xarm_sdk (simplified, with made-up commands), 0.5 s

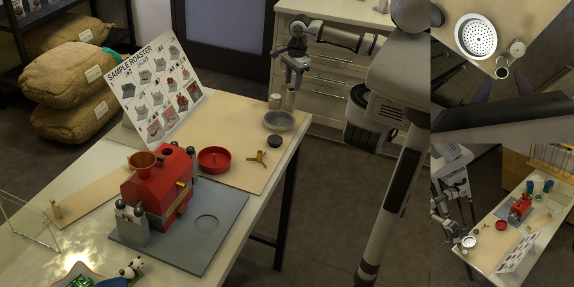R 596 -326 133, 0 0 -100, 87 -50 0, 48. Base. Camera 73 991 947, 43 -66 -62, -84 -55 0
arm.set_servo_cartesian([596.3, -326.1, 132.6, 179.9, -0.1, 60.1])
arm.set_gripper_position(371)
base.move(0.0, 0.0, 0.0)

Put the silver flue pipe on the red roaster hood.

arm.set_servo_cartesian([596.4, -325.0, 103.8, 179.9, -0.1, 60.0])
base.move(0.2, 0.0, 0.0)
